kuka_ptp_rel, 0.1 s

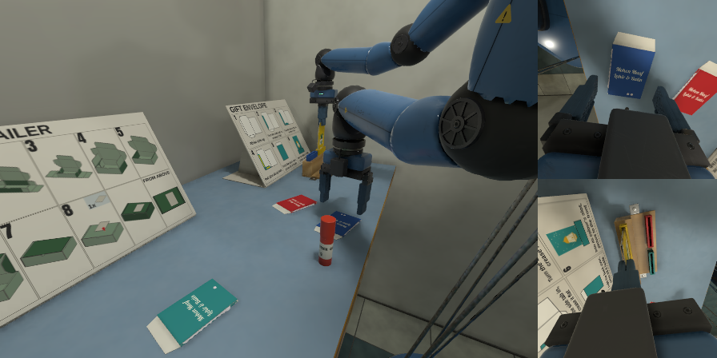R joints 17 44 52 0 -95 60, 652 -391 186, 0 0 -100, -97 -23 0, 0. L joints -41 3 92 0 -95 132, 365 -32 61, 1 0 -100, 100 1 1, 85. Torso joints 746. Base. Camera 126 468 321, 65 -68 -35, -73 -69 -2

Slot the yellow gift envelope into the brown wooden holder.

R: PTP_REL {A1 0.06, A2 -0.05, A3 -0.43, A4 0.00, A5 0.48, A6 -0.06}
R: GRIP(0.1)
